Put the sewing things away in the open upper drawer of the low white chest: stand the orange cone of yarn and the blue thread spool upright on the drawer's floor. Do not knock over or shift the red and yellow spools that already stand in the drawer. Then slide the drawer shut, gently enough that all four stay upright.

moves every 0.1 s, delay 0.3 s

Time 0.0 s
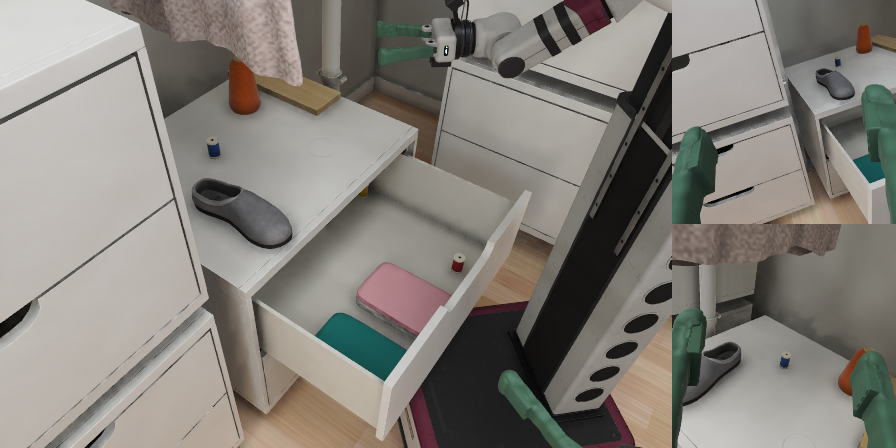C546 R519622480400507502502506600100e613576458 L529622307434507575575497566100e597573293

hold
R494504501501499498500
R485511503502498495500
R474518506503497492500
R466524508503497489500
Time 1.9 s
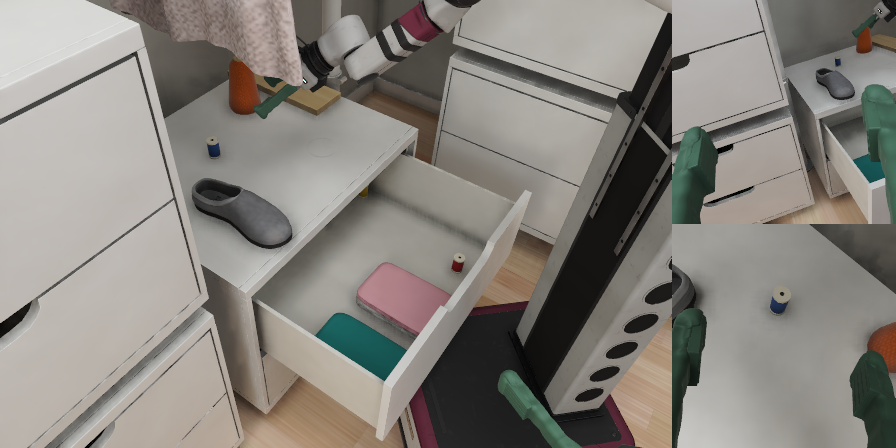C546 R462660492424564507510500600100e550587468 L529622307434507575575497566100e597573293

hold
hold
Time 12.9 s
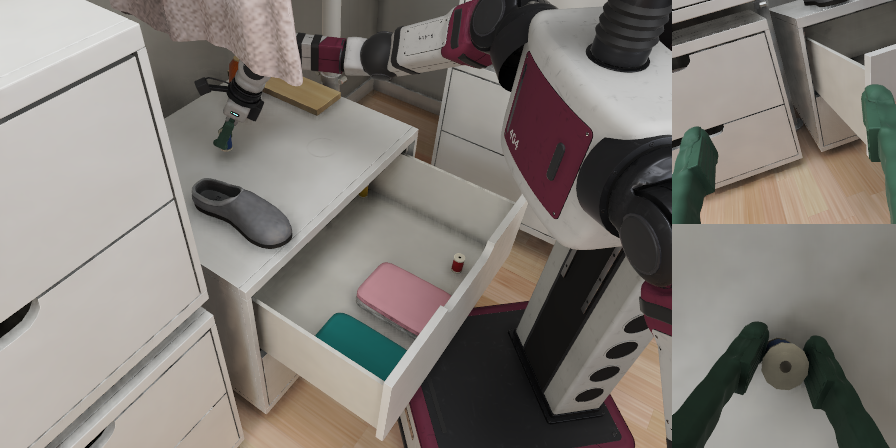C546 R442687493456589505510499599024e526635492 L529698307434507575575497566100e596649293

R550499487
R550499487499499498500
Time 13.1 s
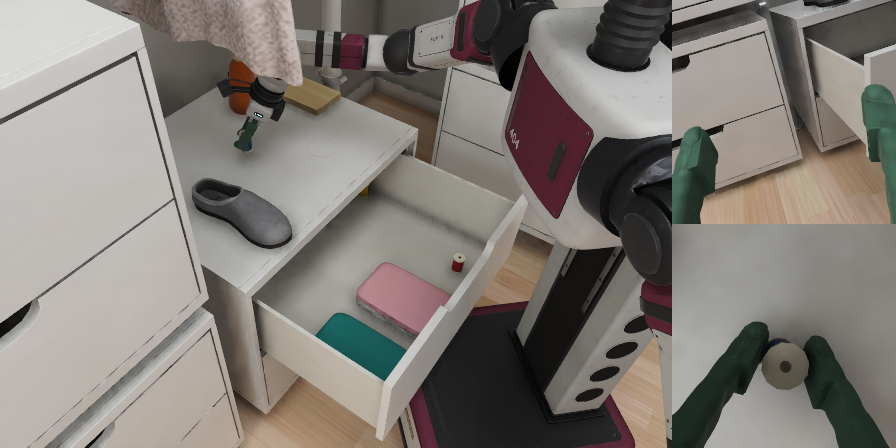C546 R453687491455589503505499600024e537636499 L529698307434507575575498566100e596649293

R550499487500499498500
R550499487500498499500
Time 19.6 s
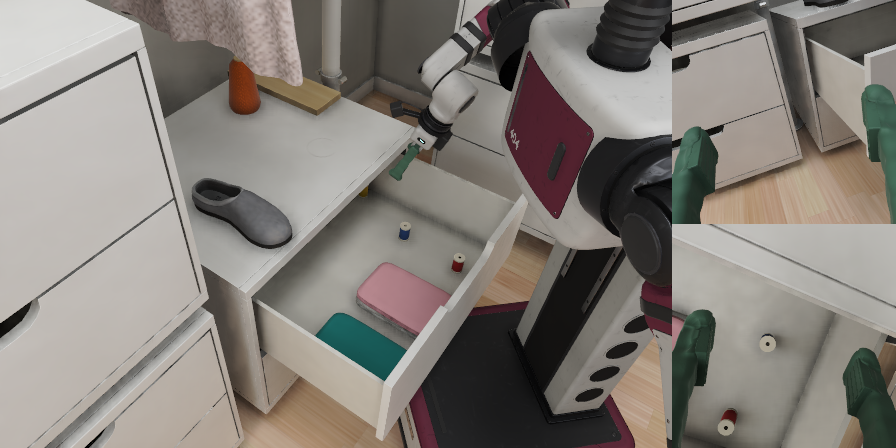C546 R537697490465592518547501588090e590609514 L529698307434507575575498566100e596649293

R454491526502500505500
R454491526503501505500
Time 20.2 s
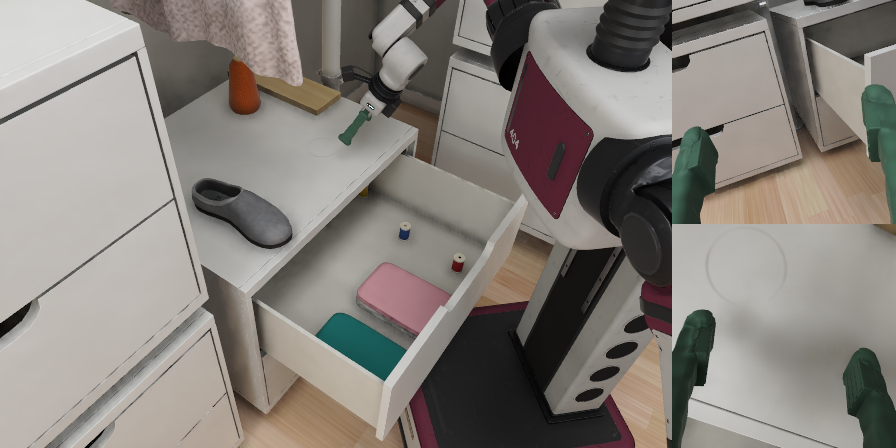C546 R509687507458588522547500588090e569597518 L529698307434507575575497566100e596649293

R456487524502506504500
R457486524502506504500
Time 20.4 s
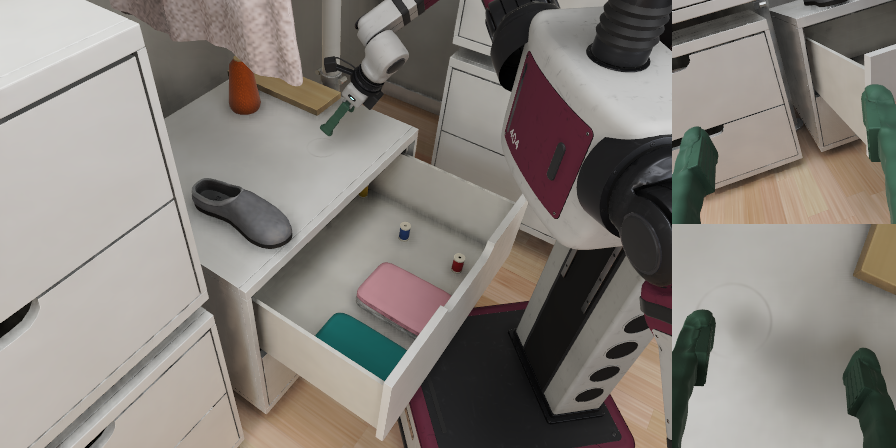C546 R499685512456586524548500588090e567601518 L529698307434507575575497566100e596649293

R457485524503507504500
R459485522503507503500
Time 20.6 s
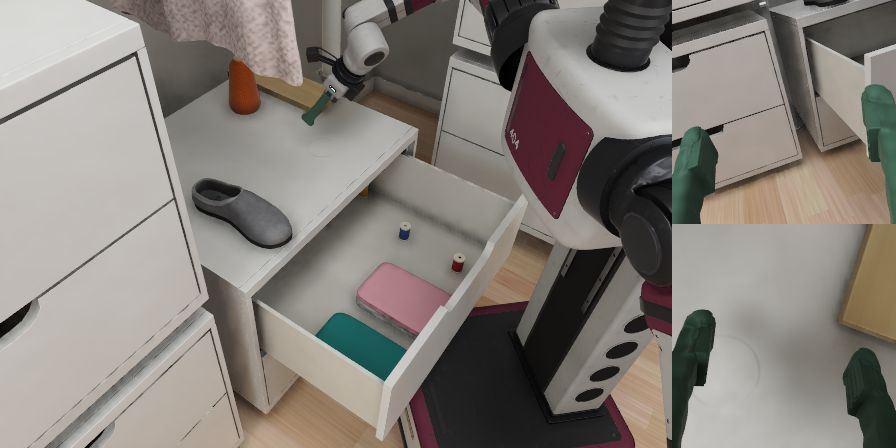C546 R491683516455585526550500587090e564606518 L529698307434507575575497566100e596649293

R463486519502506503500
R472489515502506503500
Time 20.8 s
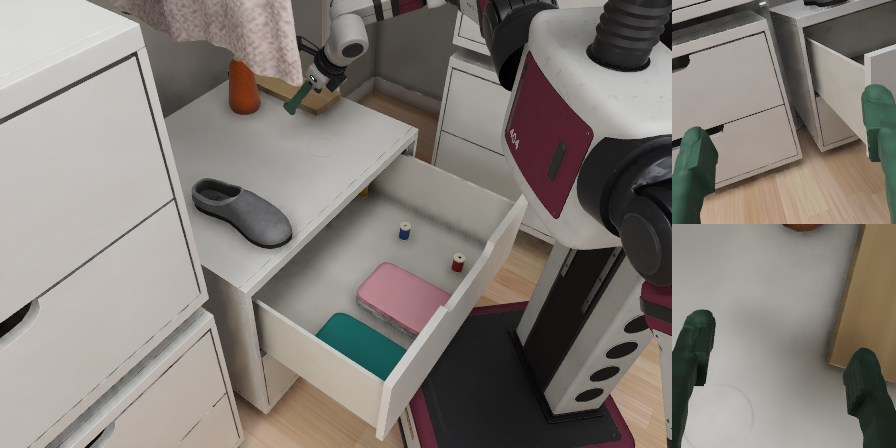C546 R479678523453583530555500584090e560611517 L529698307434507575575497566100e596649293

R480493511502504502500
R490497506
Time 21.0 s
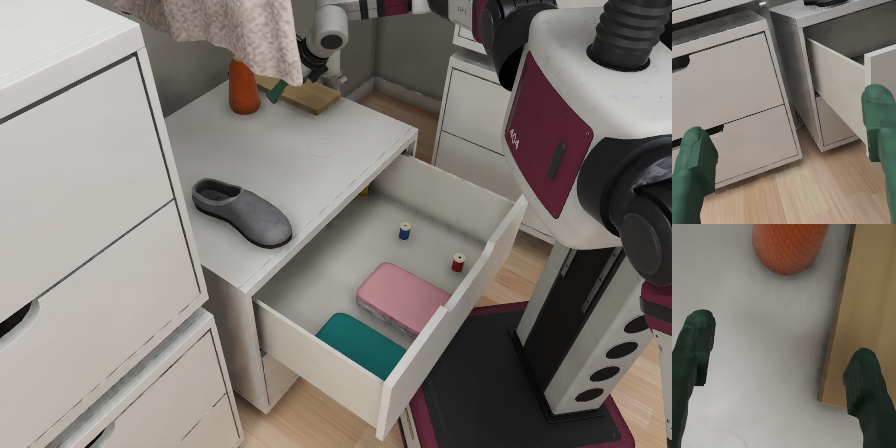C546 R470675529454582534559500580090e553615514 L529698307434507575575497566100e596649293

hold
R500500500
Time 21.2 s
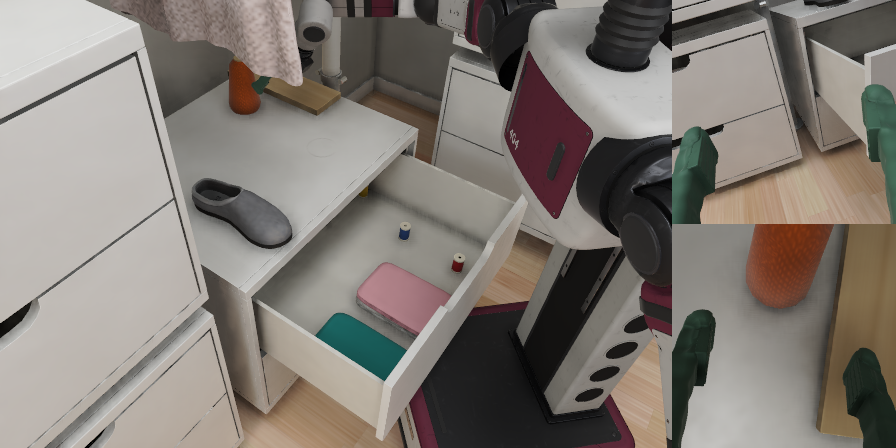C546 R463672532454580537563500578090e548618512 L529698307434507575575497566100e596649293

hold
R498499500500501500510
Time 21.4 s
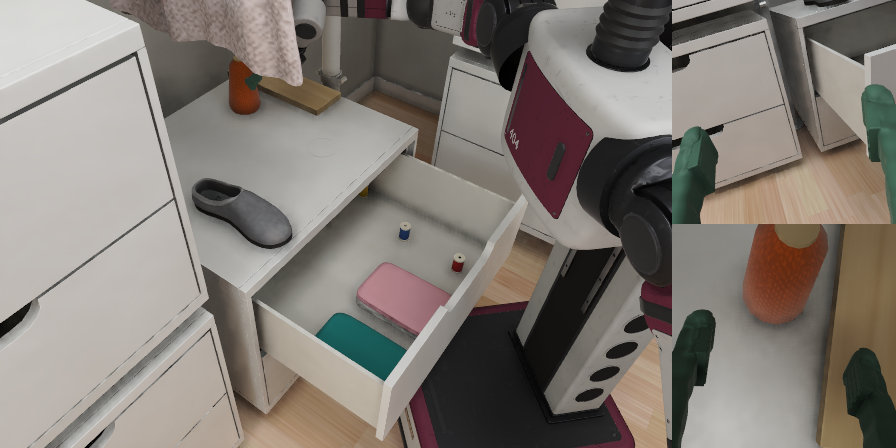C546 R461671534454580538564500577090e545619511 L529698307434507575575497566100e596649293

R490496503501503501500
R480495507502504502500
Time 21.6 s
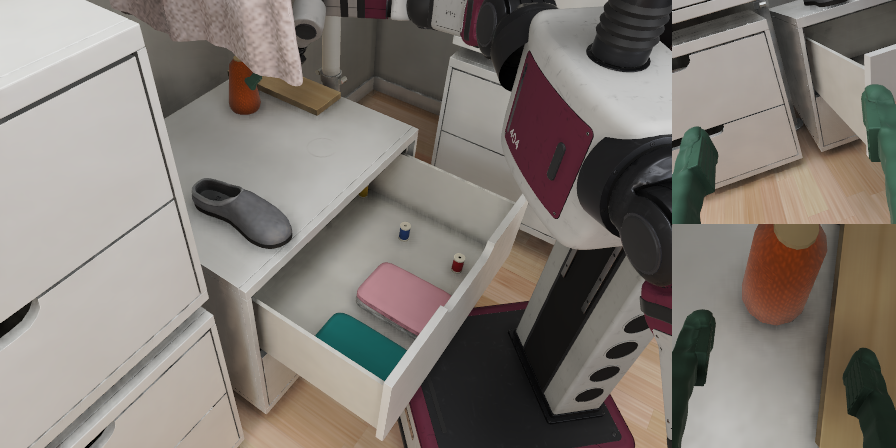C546 R461671534453580539564500577090e546619511 L529698307434507575575498566100e596649293

R472501513501504501500
R469508518501503501500
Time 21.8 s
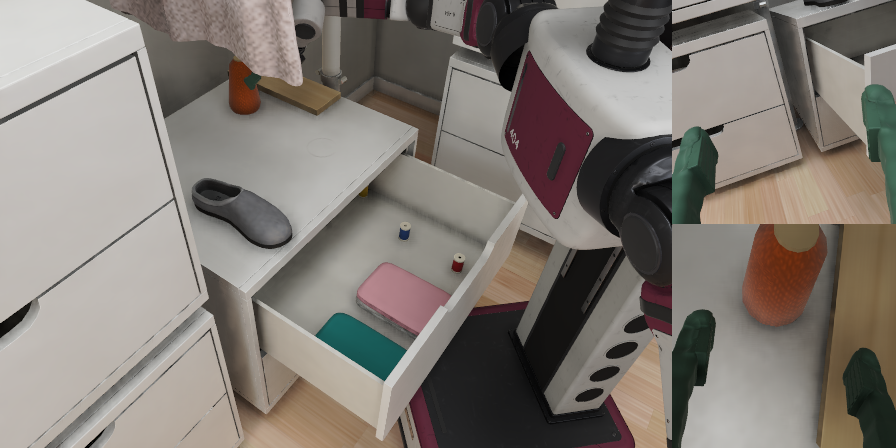C546 R460671534454580539565500576090e545619511 L529698307434507575575498566100e596649293

R474513517
R482515514
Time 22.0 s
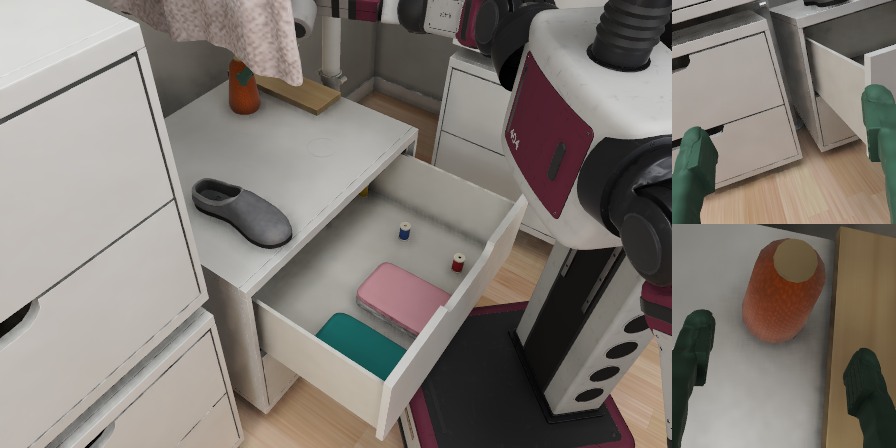C546 R454670536454578542567500574092e541620509 L529698307434507575575498566100e596649293

R489511510
R494507506
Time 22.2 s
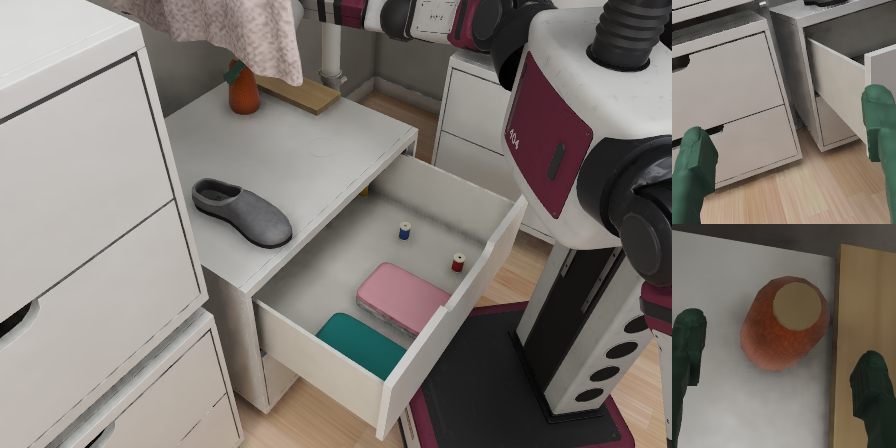C546 R448673540455578542569500573100e533622505 L529698307434507575575497566100e596649293

R497504503
hold
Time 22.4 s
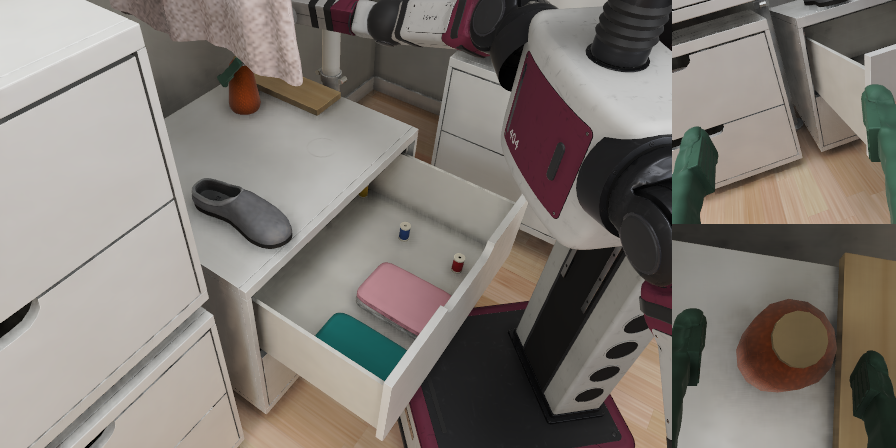C546 R445675543455578543569500573100e526622501 L529698307434507575575497566100e596649293

hold
hold
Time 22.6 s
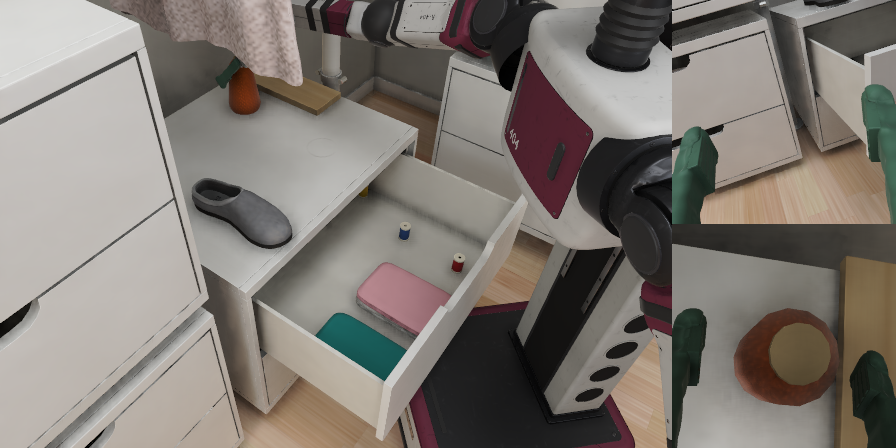C546 R443677544454578543569500573100e523622499 L529698307434507575575497566100e596649293

R500500500500500500460
R500500500500500500460
R500500500500500500460
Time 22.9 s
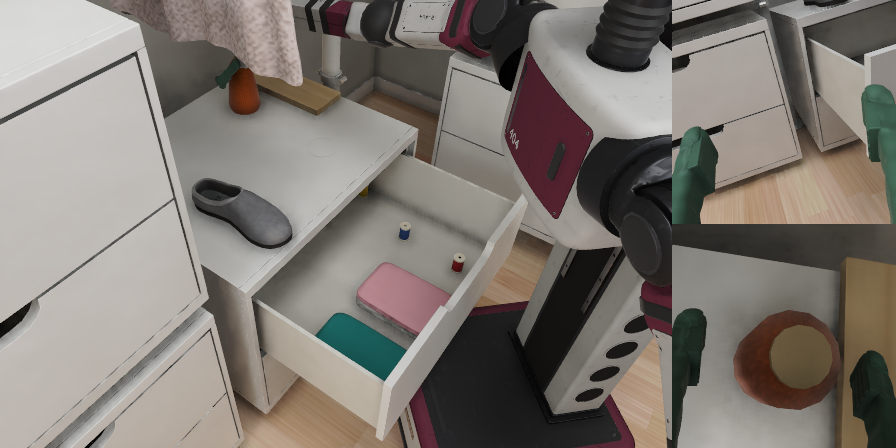C546 R443677544454578543569500573100e523622498 L529698307434507575575497566100e596649293

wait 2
R500500500500500500460
R500500500500500500460
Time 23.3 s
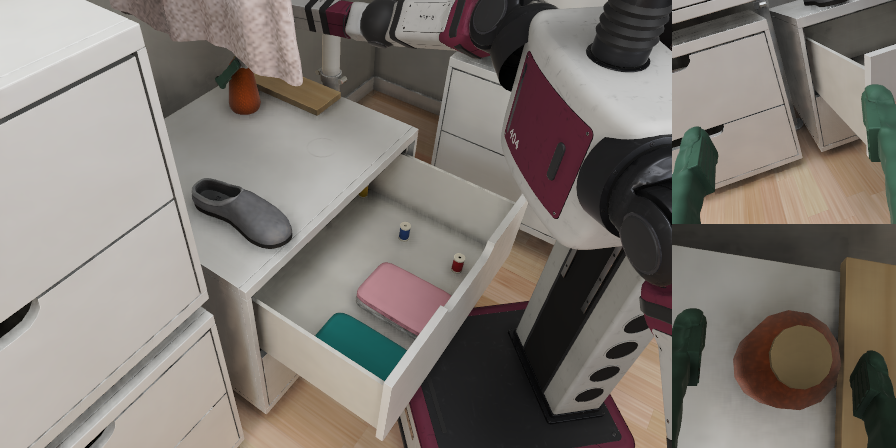C546 R443677544454578543569500573100e523622498 L529698307434507575575497566100e596649293

R500499500500500500464
hold
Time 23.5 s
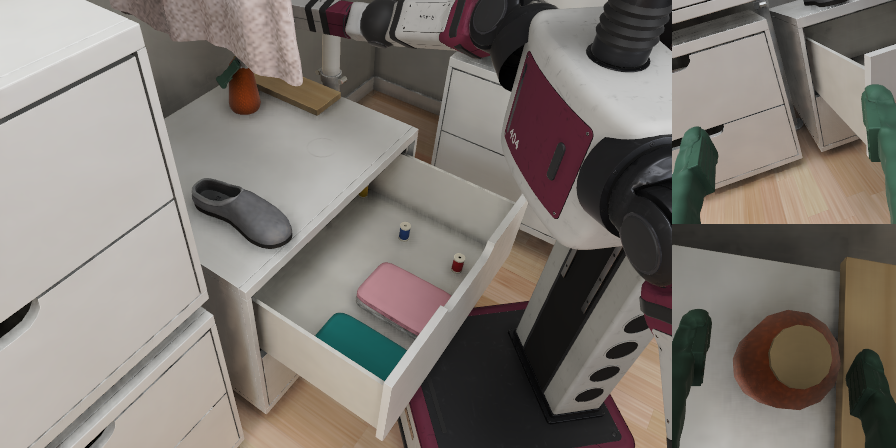C546 R443677544454578543569500573091e523622498 L529698307434507575575497566100e596649293

hold
hold
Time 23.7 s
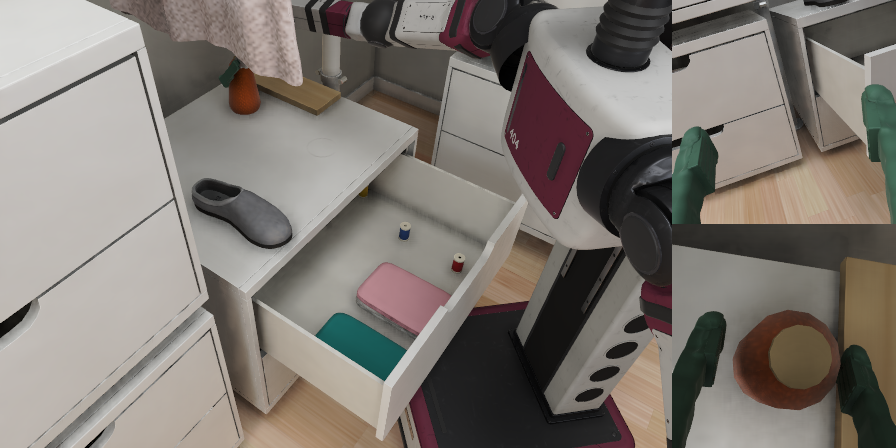C546 R443677544454578543569500573073e523622498 L529698307434507575575497566100e596649293

hold
R501495498
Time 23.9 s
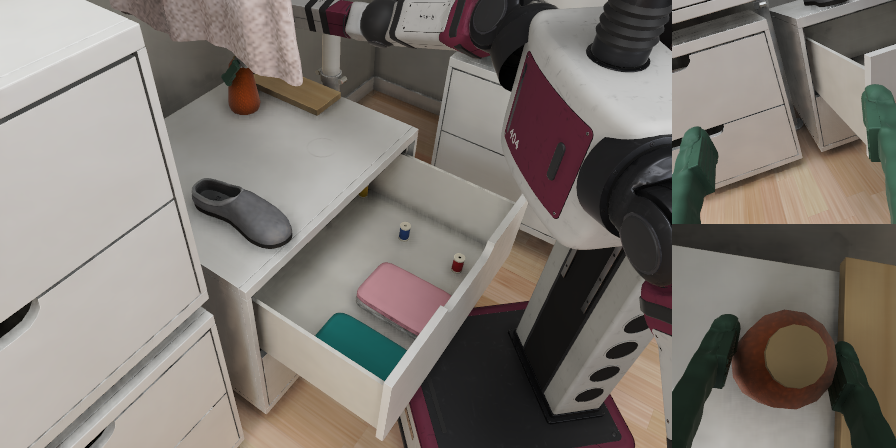C546 R443677544454578543569500573060e523622498 L529698307434507575575497566100e596649293

R503485495500498500500
R508480486500494500500
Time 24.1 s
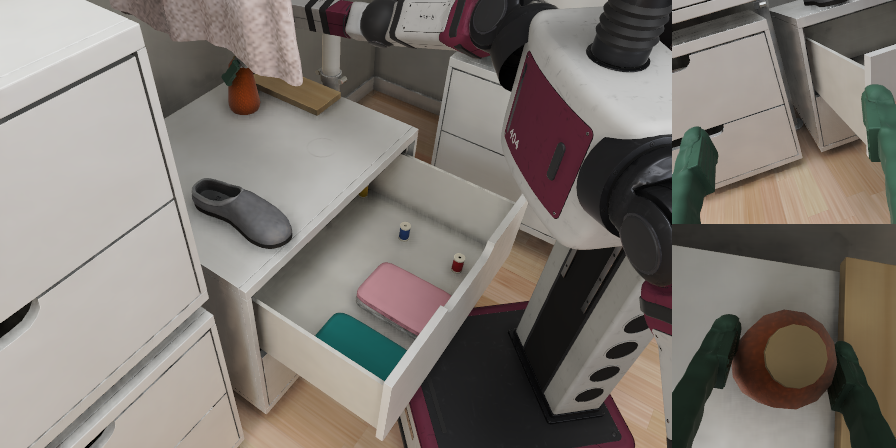C546 R443677544454578543569500573059e523622498 L529698307434507575575497566100e596649293

R516485470500488500500
R523494459500483500500
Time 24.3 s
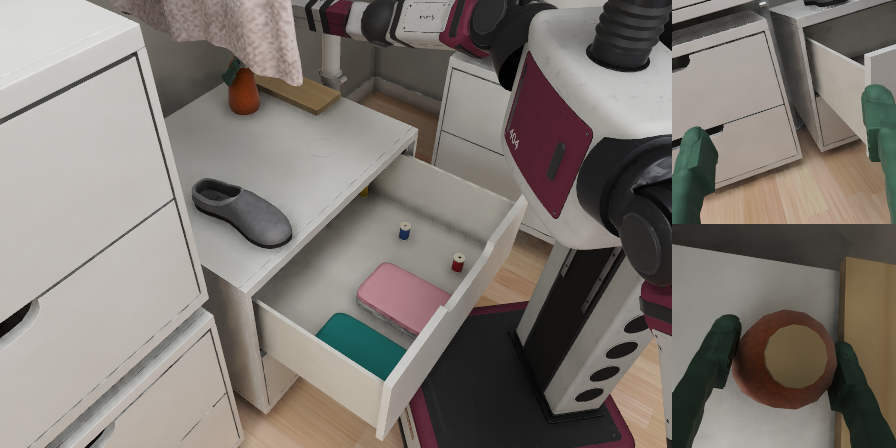C546 R443677544454578543569500573059e523622499 L529698307434507575575497566100e596649293

R526499455499481500500
R527500454499481499500
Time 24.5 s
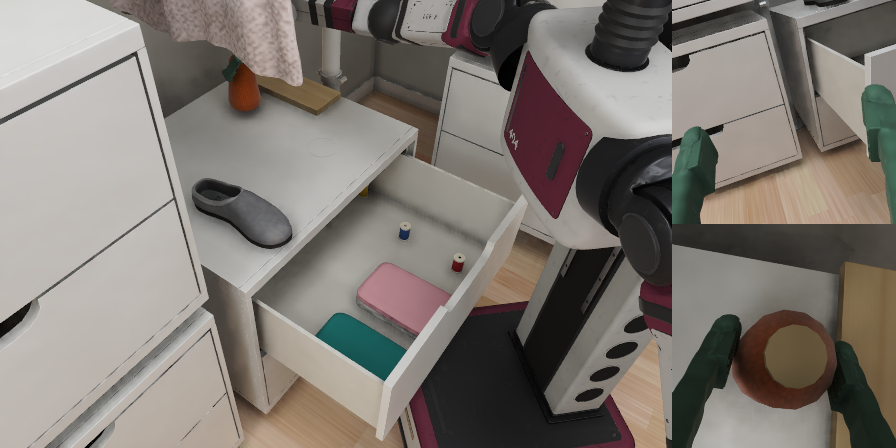C546 R445672541453578541566500575059e528622502 L529698307434507575575497566100e596649293

R527500453499481499500
R528501454499481499500
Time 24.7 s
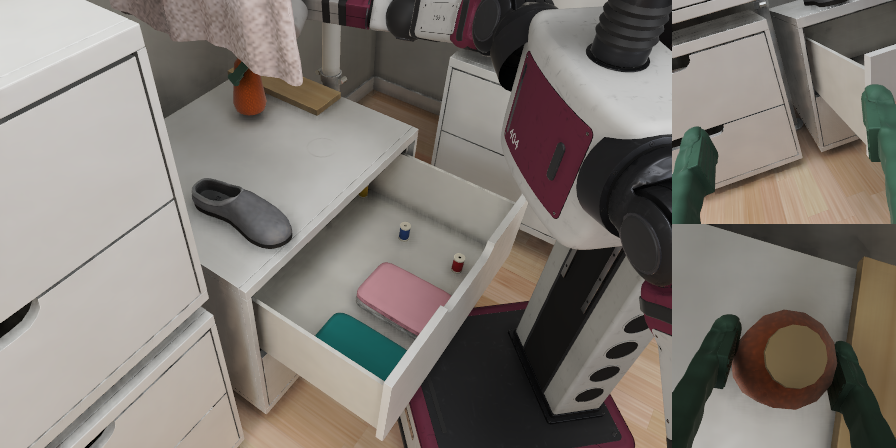C546 R450671532447577536556499583059e538622507 L529698307434507575575497566100e596649293

R530501454499481499500
R532500454499481499500
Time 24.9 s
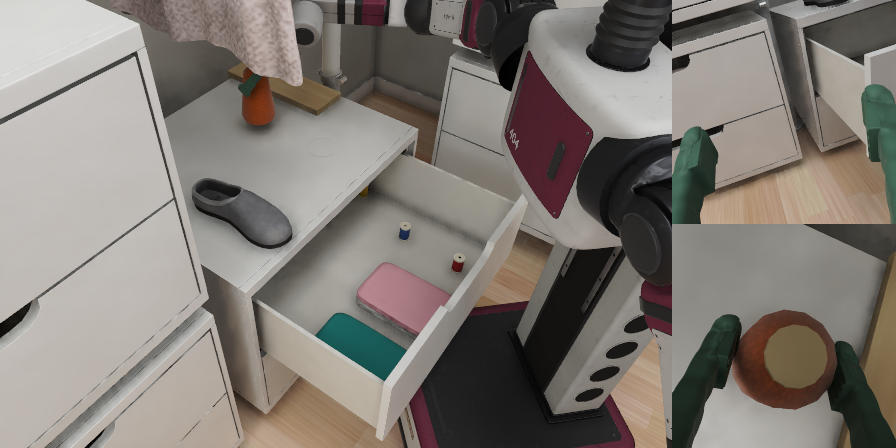C546 R456671522443577528543499590059e546621511 L529698307434507575575498566100e596649293

R532500454499481500500
R532499456499482500500
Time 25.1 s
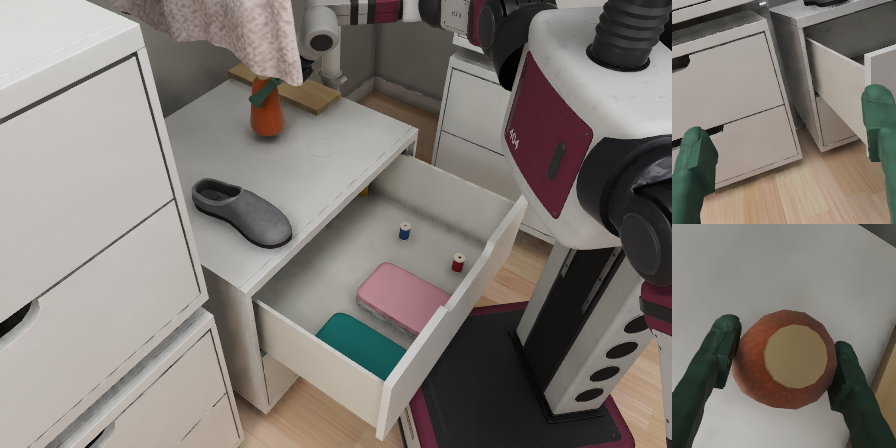C546 R462671512440578519530499595059e552618514 L529698307434507575575497566100e596649293

R533499457500482499500
R534499459500481499500
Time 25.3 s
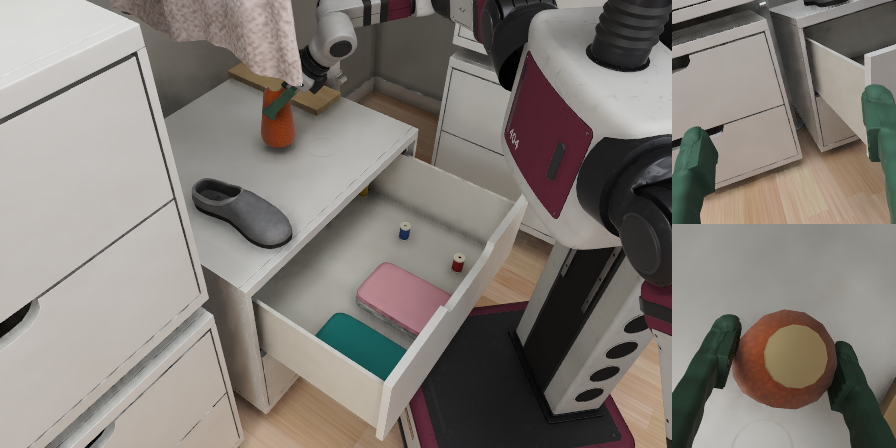C546 R469671502438578511516499599059e557613516 L529698307434507575575497566100e596649293

R534499462500481499500
R534498464499481499500
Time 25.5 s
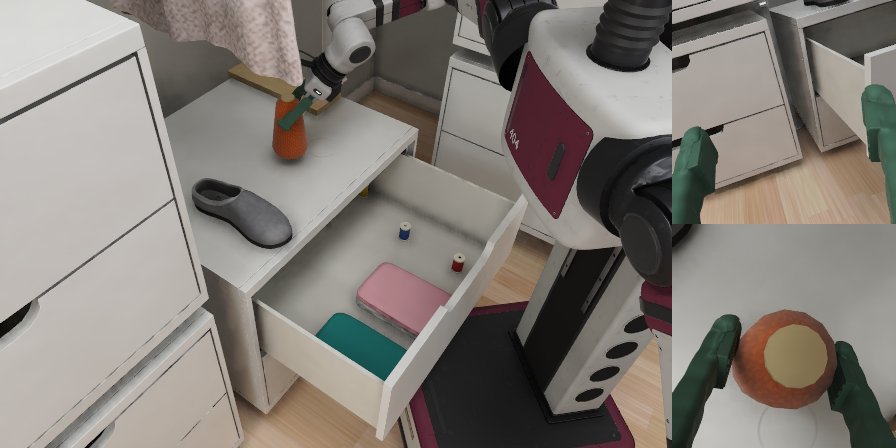C546 R476671492437577502503500600059e561609517 L529698307434507575575497566100e596649293

R534497466499481500500
R535498468500481500500
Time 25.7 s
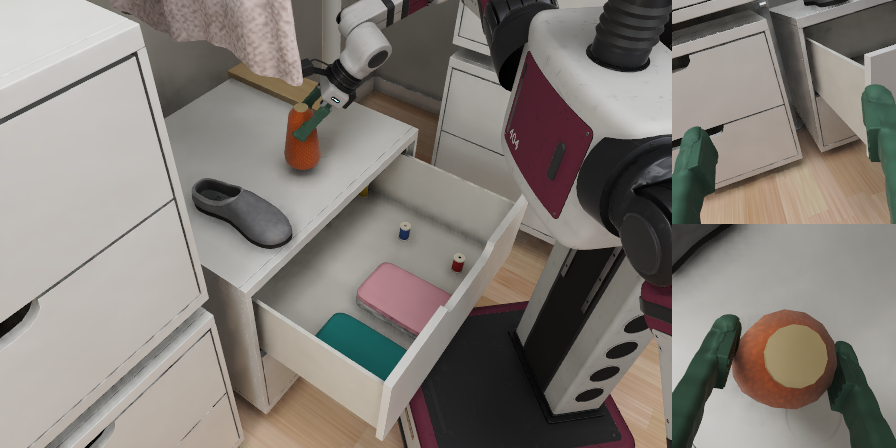C546 R483671483437578493488499599059e562604518 L529698307434507575575497566100e596649293

R535498469500481499500
R536500472500482499500
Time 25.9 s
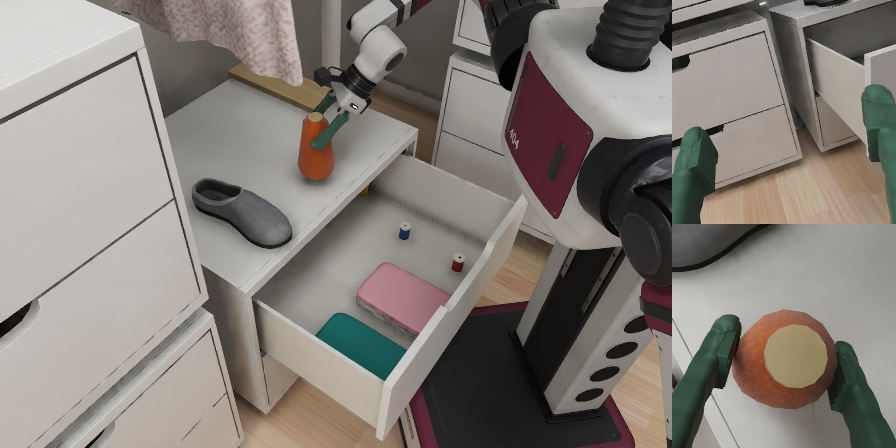C546 R491671475439578484474500597059e563599518 L529698307434507575575497566100e596649293

R538502475499482499500
R534505481499486499500
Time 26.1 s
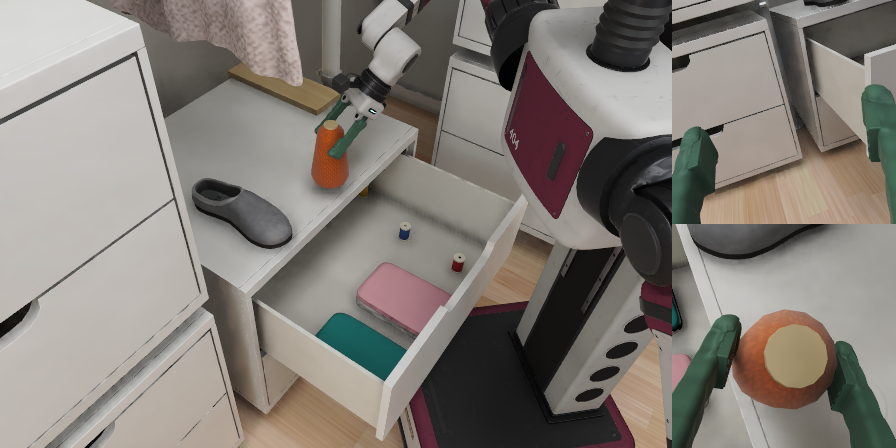C546 R498671467442578476461499592059e563595518 L529698307434507575575497566100e596649293

R527509489500491500500
R518509495
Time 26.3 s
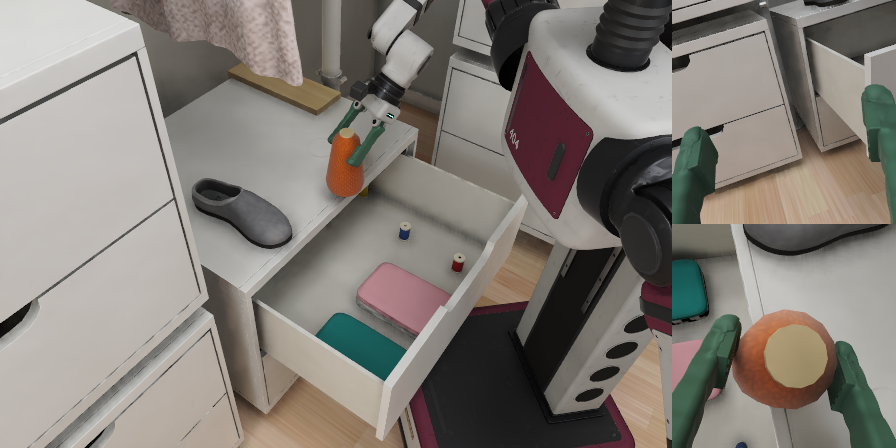C546 R506671461446578468449500586059e564593518 L529698307434507575575497566100e596649293

R508504499
R502501500500499499500
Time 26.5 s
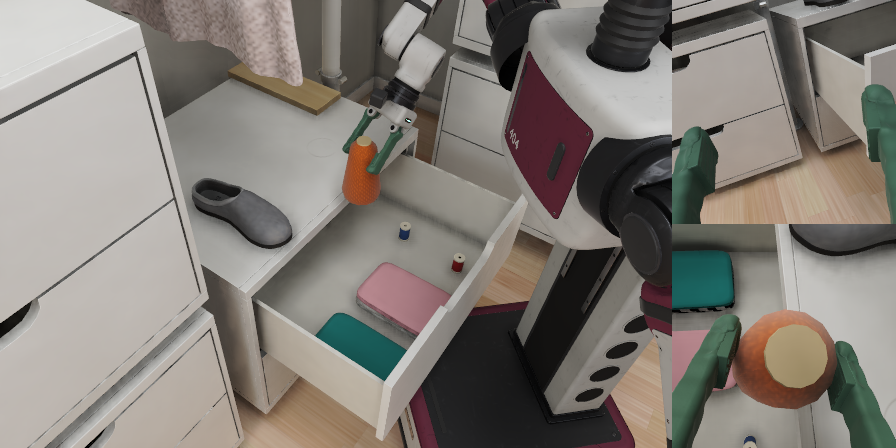C546 R514672456450578462440501580059e566593518 L529698307434507575575497566100e596649293

hold
hold
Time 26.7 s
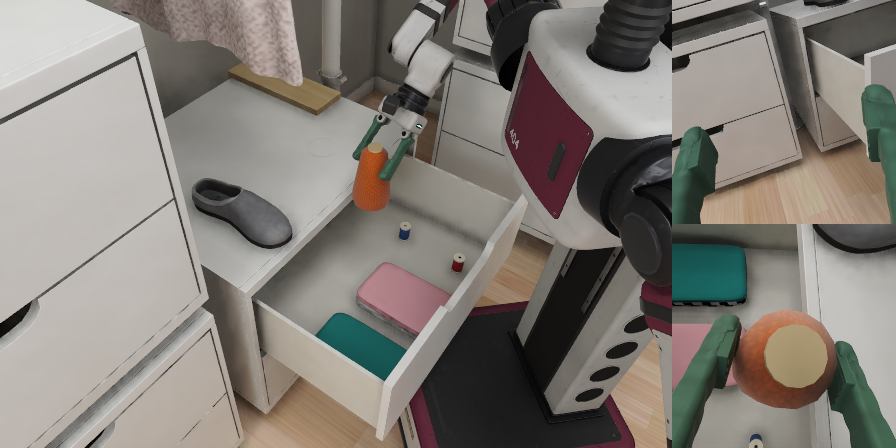C546 R518674455451578460437500578059e571597519 L529698307434507575575498566100e596649293

hold
R508510502500501501500
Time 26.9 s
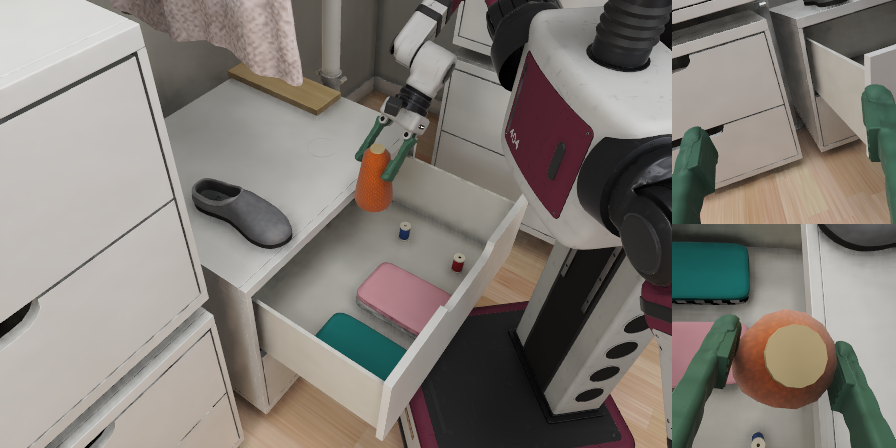C546 R519674455452578460436501577059e571597518 L529698307434507575575497566100e596649293

R516521504500503501500
R521530507500506500500
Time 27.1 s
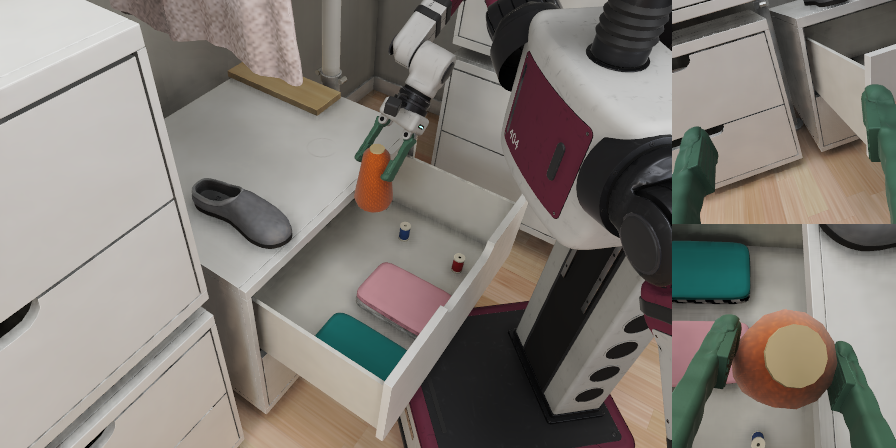C546 R519674455452578460436501577059e571597518 L529698307434507575575497566100e596649293

R522536510500508500500
R521539511499510500500
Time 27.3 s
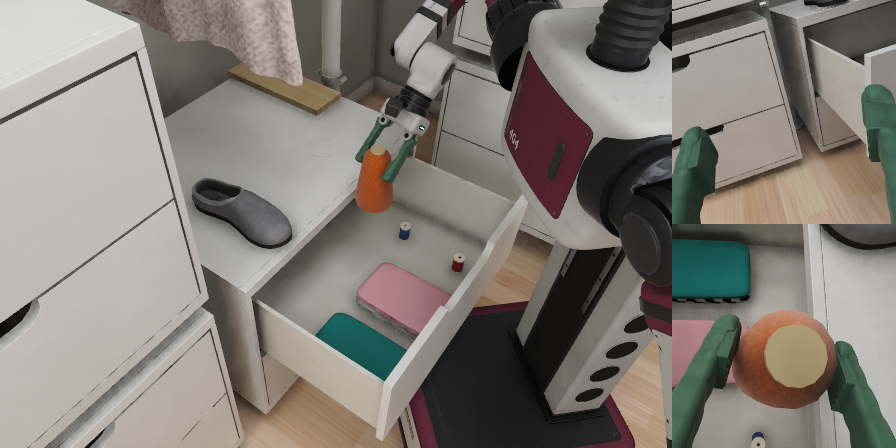C546 R520676455452578460437500577059e575600518 L529698307434507575575497566100e596649293

R521540512500511500500
R521542512500513501500
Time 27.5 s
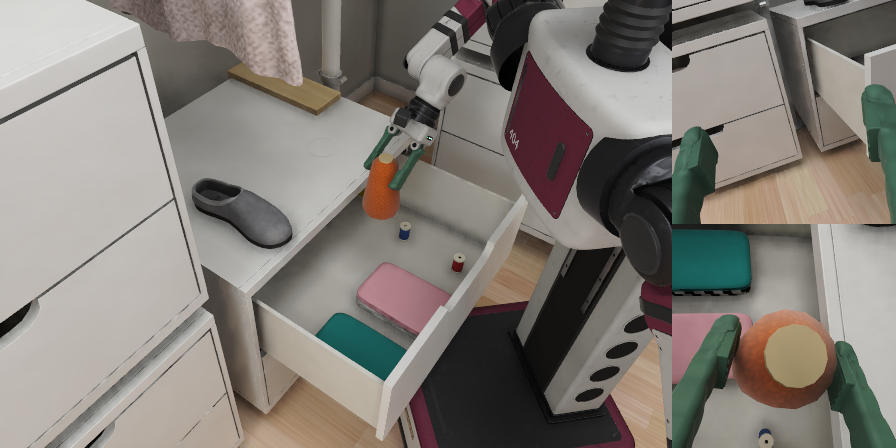C546 R524683457450578463440500580059e588610515 L529698307434507575575497566100e596649293

R520543511500515501500
R518543510501516500500
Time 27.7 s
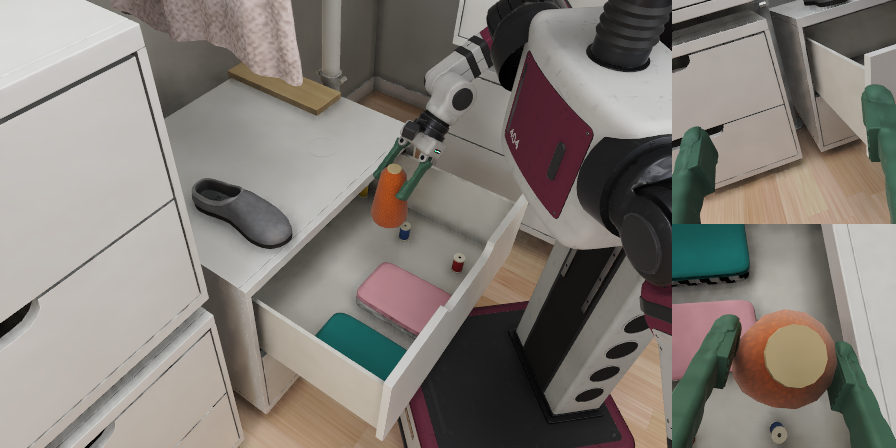C546 R529692459447577466447501585059e603620506 L529698307434507575575498566100e596649293

R516543509501516499500
R512543507501514499500
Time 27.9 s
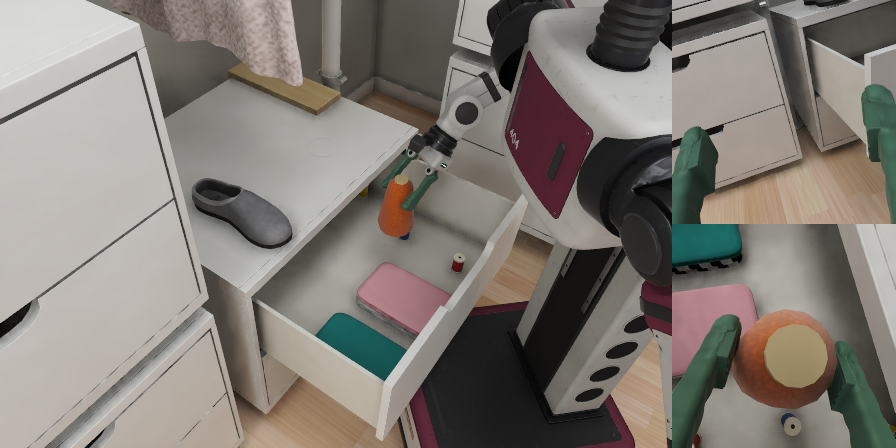C546 R534701462443577471456501590059e614628493 L529698307434507575575498566100e596649293

R509541504501510499500
R505533502501505499500
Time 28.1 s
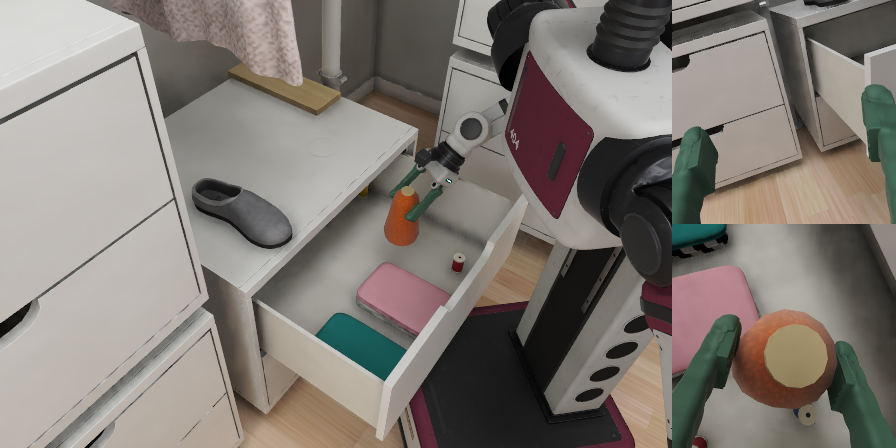C546 R538711464440577478467501594059e620635481 L529698307434507575575498566100e596649293

R502524501
R501517501
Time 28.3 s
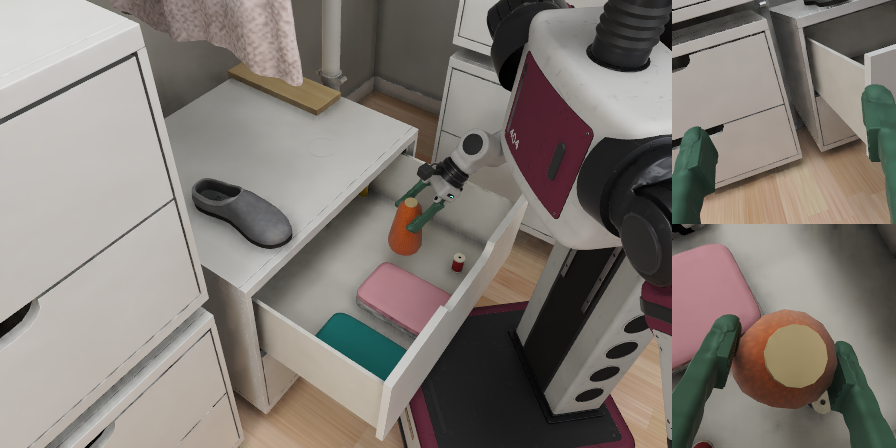C546 R540720466438577485478501598059e621641470 L529698307434507575575497566100e596649293

R500512500
R500506500
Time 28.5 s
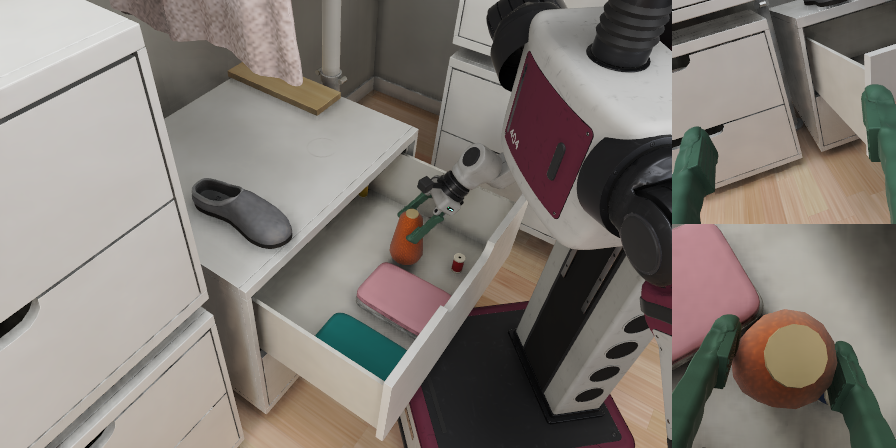C546 R541728466438577488483501598059e619646464 L529698307434507575575497566100e596649293

hold
hold
